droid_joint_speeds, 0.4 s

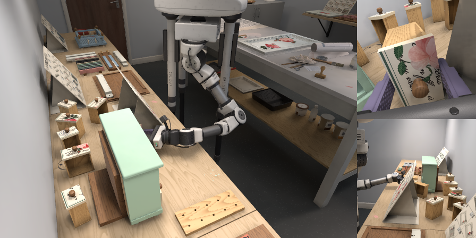R joints -82 44 101 120 67 57 66, 611 -175 53, 1 -99 -16, -100 -1 0, 60. Torso joints 659. Base. Camera 1406 208 718, -81 -20 -55, -24 97 0

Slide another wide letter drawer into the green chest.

[-0.02, 0.00, 0.00, 0.01, -0.01, 0.01, 0.00, 0.57, 0.000, 0.000, 0.000, 0.000]
